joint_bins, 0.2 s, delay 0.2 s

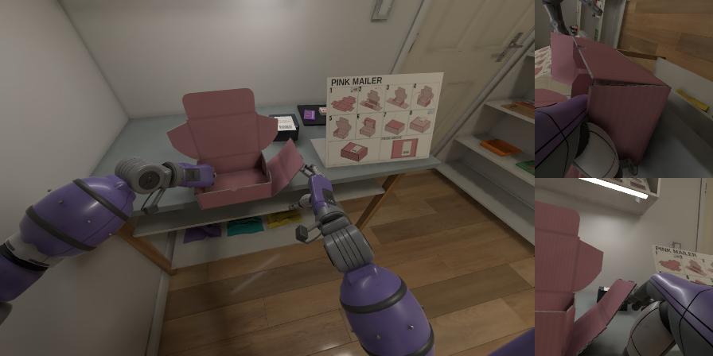R joints 17 12 -7 131 -18 -38 55, 505 -170 838, 71 26 -66, 70 -42 58, 96, tips 15 -12 123, 21 107 124, 4 106 126, -12 107 122. L joints 80 40 -57 93 62 -44 -67, 630 108 800, 69 7 -72, 1 99 11, 3, tips 16 -32 123, 22 -51 124, 3 -50 124, -12 -48 121. Torso joints 349. Base. Head -11 46. Camera 186 -16 1230, 69 -14 -72, -20 -98 0

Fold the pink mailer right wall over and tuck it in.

155 130 114 123 135 96 117 254 128 128 128 128 128 128 128 128 128 128 128 128 128 128 128 128 128 128 128 0 128 128 128 128 128 128 128 128 128 128 128 128 128 128 128 128 128 128
